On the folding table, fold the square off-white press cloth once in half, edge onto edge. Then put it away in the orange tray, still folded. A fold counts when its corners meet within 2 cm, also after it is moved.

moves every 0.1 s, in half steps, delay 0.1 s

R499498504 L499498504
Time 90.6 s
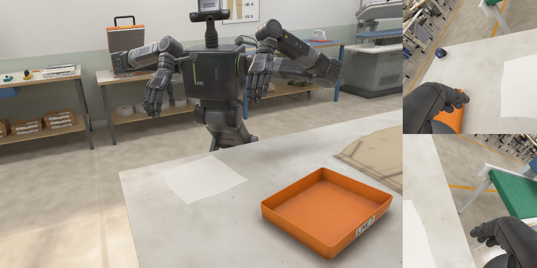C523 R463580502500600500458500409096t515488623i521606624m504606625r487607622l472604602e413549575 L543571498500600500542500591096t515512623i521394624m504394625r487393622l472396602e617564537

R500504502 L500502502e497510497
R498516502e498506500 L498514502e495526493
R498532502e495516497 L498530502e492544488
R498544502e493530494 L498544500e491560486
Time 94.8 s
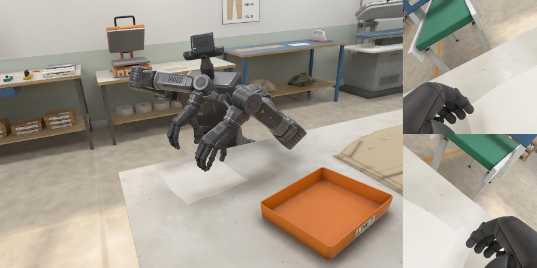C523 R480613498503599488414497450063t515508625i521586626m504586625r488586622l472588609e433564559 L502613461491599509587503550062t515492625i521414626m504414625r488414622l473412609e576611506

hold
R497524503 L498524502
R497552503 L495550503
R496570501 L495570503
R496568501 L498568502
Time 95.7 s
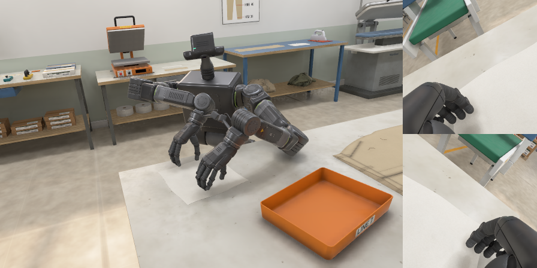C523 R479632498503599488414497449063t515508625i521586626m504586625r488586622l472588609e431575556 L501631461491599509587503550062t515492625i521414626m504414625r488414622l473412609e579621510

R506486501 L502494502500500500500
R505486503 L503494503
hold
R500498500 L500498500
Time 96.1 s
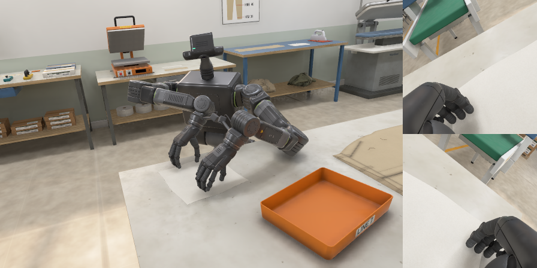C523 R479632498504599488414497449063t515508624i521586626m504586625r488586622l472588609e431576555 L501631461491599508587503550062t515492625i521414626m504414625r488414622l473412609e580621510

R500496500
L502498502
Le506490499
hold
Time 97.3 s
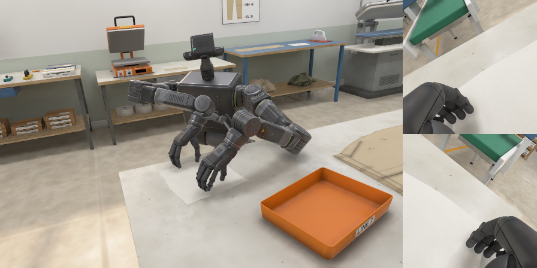C523 R479632498503599488414497450063t515508625i521586626m504586625r488586622l472588609e431576555 L501631461491599508587503550062t515492625i521414626m504414625r488414622l473412609e582619509

Le524452501
Le522454501
Le518454502
Le514454501
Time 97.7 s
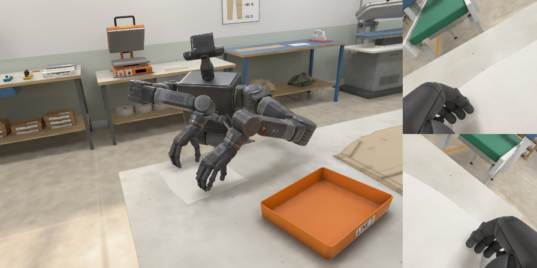C523 R479632498503599488414497450063t515508625i521586626m504586625r488586622l472588609e431576555 L501631461491599508587503550062t515492625i521414626m504414625r488414622l473412609e587609510

Le514454503
Le510458502
Le509458504
Le505456503
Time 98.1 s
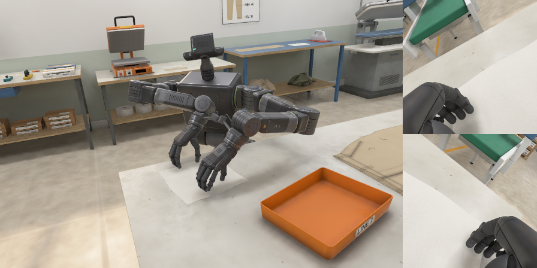C523 R479633498503599488414497450063t515508625i521586626m504586625r488586622l472588609e431577555 L501631461491599508587503550062t515492625i521414626m504414625r488414622l473412609e590600510

Le505458505
Le501458504
Le497458503
Le499458506
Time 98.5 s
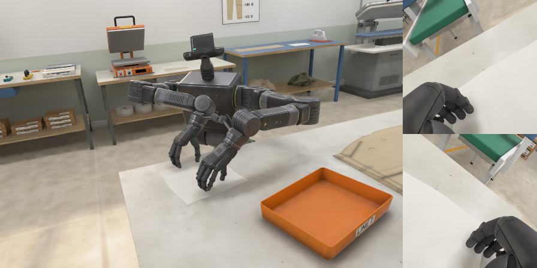C523 R479632498503599488414497450063t515508625i521586626m504586625r488586622l472588609e431576555 L501631461491599508587503550062t515492625i521414626m504414625r488414622l473412609e591590511

Le495456505
hold
hold
hold
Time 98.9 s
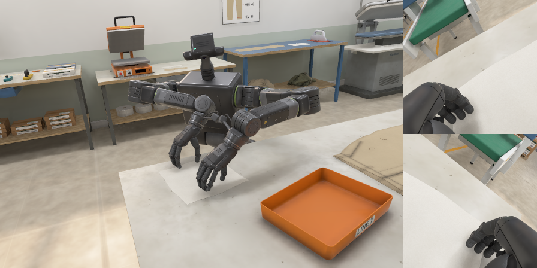C523 R479632498503599488414497450063t515508625i521586626m504586625r488586622l472588609e431576555 L501631461491599508587503550062t515492625i521414626m504414625r488414622l473412609e591582512

R500506502 L500508502
R499512504 L500518502
R499516504 L499522504
R498512502 L499518504502500500500
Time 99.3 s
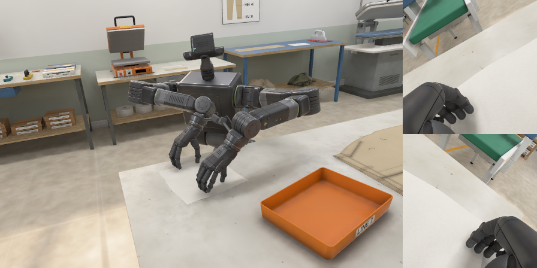C523 R479634498503599488414497450063t515508625i521586626m504586625r488586622l472588609e431577555 L501633461491599508587503550062t515492625i521414626m504414625r488414622l473412609e591583512

R498514502 L499516504
hold
Rt500501500
hold
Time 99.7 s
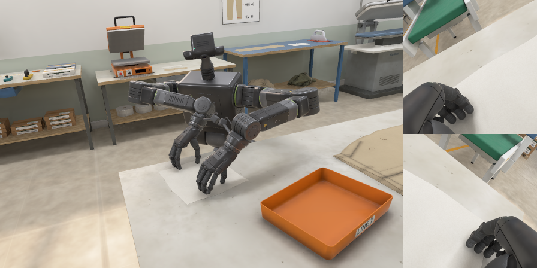C523 R479634498504599488414497450063t515507624i521586626m504586625r488586622l472588609e431578555 L501634461491599509587503550062t514492624i521414626m504415625r488414622l473412609e590584512

Rt500503500i500498500m500497500r500497500l500499500 L502514502t501497500i500502500m500503500r500503500
R500512502t500506500i500496499m500495500r500495500l500496500 L502512502t501495500i500504500m500505500r500505500l500503500
Rr500495500 Li500504500r500505500
R500510502i500495500m500495500r500495500l500496500 Lt501494500i500504500m500505500r500505500l499502499
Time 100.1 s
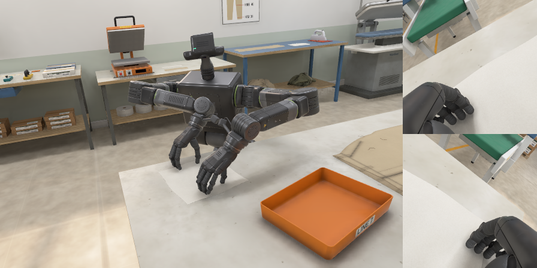C523 R479634498504599488414498450062t515507624i521584625m504584625r488583622l472586610e431578555 L501634461492599509587502550061t514492624i521416626m504416625r488416622l473413610e590584511

Ri500495501m500496501r500495500l500496500 Li500505500m500505500r500505500l499503499
Rt500506501i500495501m500496501r500495500 Li500505500m500505500r500505500l500504500
Rt500506500i500495500m500496500r500495500l500497500 Li500505500m500505500r500505500l500506500
Ri500494499m500495500r500495500l500497500 Lt500494500i500506500m500505500r500505500l500506500
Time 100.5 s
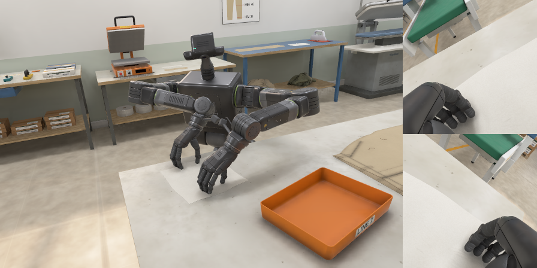C523 R479634498504599488414497450056t515508624i521577626m504580625r488577622l472581610e431578555 L501634461492599509587503550054t515491624i521422626m504421625r488423622l472418609e590584512

Ri500494500m500495500r500495500l500497500 Li500506500m500505500r500505500l500505500
Rt500507500i500495500r500495500l500497500 Lt500498500i500506500m500505500r500505500l500506500
Ri500496500m499496500r500495500l500497500 Li500506499m500505500r500505500l500506500
Ri500495500m499496501r500495500l500497500 Li500506499m500505500r500505500l500505500
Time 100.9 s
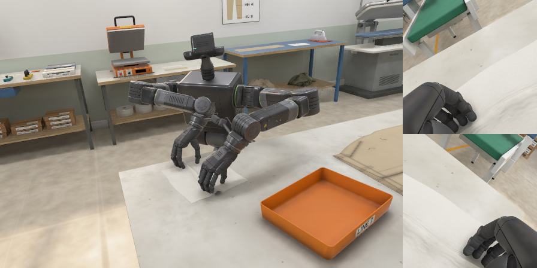C523 R480634498504599488414497449048t515509624i521570625m505575625r488570622l472577610e431578555 L501634461492599509587503550047t515491624i521430626m504427625r488430622l472426609e590584512

Rt500507500i500495500m500496501r500495500l500496500 Li500505500m500505500r500505500l500505500
Rt500507500i500495500m500496501r500495500l500496500 Lm500504500r500505500l500505500
Rt500507500i500495500m500496500r500495500l500496500 Li500504500m500504500r500505500l500505500
Rt500507500i500495500m500496500r500495500l500496500 Li500505500m500504501r500505500l500505500
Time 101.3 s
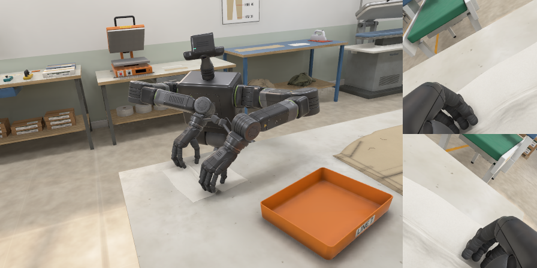C523 R479634498504599488414497450042t515511624i521565625m504571625r488565622l472573610e431578555 L501634461492599509587503550043t515491624i521435625m504432625r488435622l472432609e590584512

Rt500508500i500495500m500496500r500494500l500495500 Li500505500m500504501r500505500l500505500
Ri500494500m500496501r500494500l500494500 Li500505500m499504500r500505500l500505500
Rt500508500i500494500m500496501r500494500l500494500 Li500506500m499505500r500505500l500505500
Rt499508500i500494500m500496501r500494500l501494500 Li500506499m500505500r500506500l500505500
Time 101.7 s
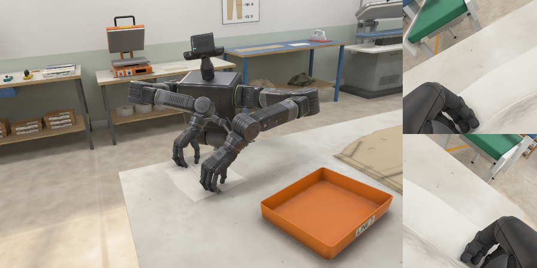C523 R480634498504599488414497450032t516514624i521558626m504565625r488557622l472566610e431578555 L501634461491599509587503550037t514492624i521441626m504438625r488442622l472439609e590584512

Rt499508500i500493499m500496500r500494500l501494500 Li500506499m500504500r500505500l501505500
Rt499504500i500493499m500496500r500494499l500494500 Li500506500m500504501r500506500l501505500
Ri500493499m500496501r500494499l500494500 Lm500504500r500506500l500505500
Ri500495499m500496501l500494500 Li500506499m500504500l500505500
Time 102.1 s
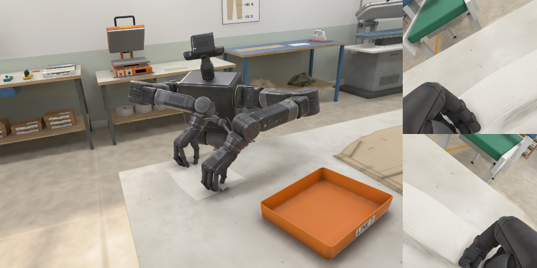C523 R480634498504599488414497450024t516517625i521552626m504560625r488551622l473559610e431578555 L501634461491599509587503550031t515491624i521446626m504444625r488448622l473444609e590584512

Rm500496501r500498500l500494499 Li500506498m500504500l500505500
Rm500496501l500494499 Lm500504501
Rm500496501 Lm500503501
Rm500496501 Lm500504501
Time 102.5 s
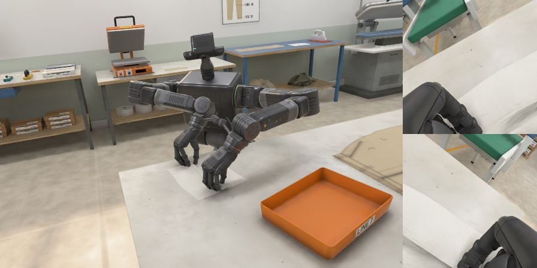C523 R479634498504599488414497450018t516517625i521547625m504553625r487547621l472551609e431578555 L501634461491599509587503550025t515491624i521452625m504450625r488453622l472450609e590584512

Rm499496501 Lt501482500i499502500m500500499
Rt499507500m499499501 Lt502470496i499508497m500502498
Rt500520497i499494498m500500499 Lt503459491i498514494m500505497
Rt502531493i498489495m501497498 Lt503466490i498513493m501508497
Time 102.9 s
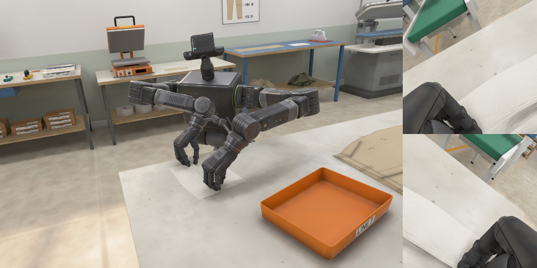C523 R480634498504599488414497450015t516517625i521547625m504547625r487547622l472549609e431578555 L501634461492599509587503550011t516480624i521456624m504453623r488453622l472451609e590584512

Rt503538488i498486493m501493497 Lt502474491
Lt502474491
Rm500494497
Rt500528489m500493497 Lt502475491
